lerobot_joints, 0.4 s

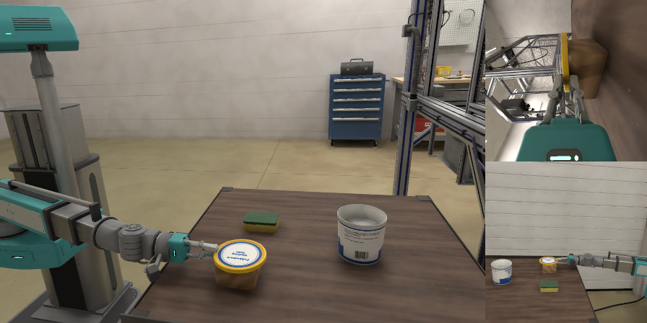R joints -73 78 57 84 -17 6, 232 783 856, 0 100 -3, 0 -3 -100, 9. Torso joints 363. Camera 820 1012 1267, -92 -23 -31, -23 97 -5
{"j1.pos": -72.8, "j2.pos": 78.4, "j3.pos": 57.0, "j4.pos": 83.6, "j5.pos": -17.4, "j6.pos": 6.1, "grip.pos": 12, "t1.pos": 362.7}

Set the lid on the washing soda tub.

{"j1.pos": -72.8, "j2.pos": 78.5, "j3.pos": 57.1, "j4.pos": 83.8, "j5.pos": -17.4, "j6.pos": 5.9, "grip.pos": 0, "t1.pos": 379.8}
